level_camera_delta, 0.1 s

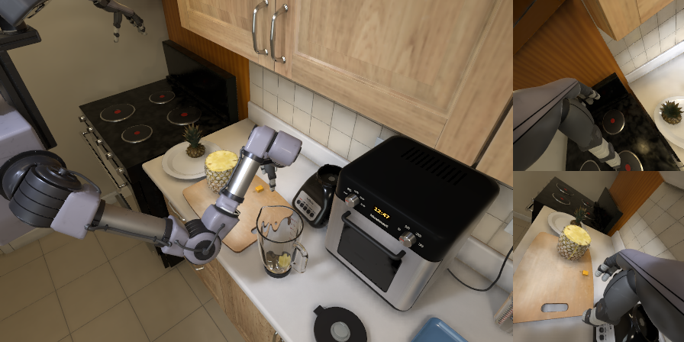R 28 683 738, -1 100 0, -19 0 98, 66, tips 15 6 125, 24 87 126, 5 88 126, -14 87 122, -37 88 110. L -504 410 1281, 0 100 0, -69 0 -72, 96, tips 15 12 123, 26 -105 124, 5 -106 125, -16 -106 122, -40 -102 103. Base. Camera 1841, -1 66 75, 100 2 0

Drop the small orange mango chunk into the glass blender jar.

R492528546500498499501t500500500i500500500m500500500r500500500l501499500 L500500500500500500500 B500500500
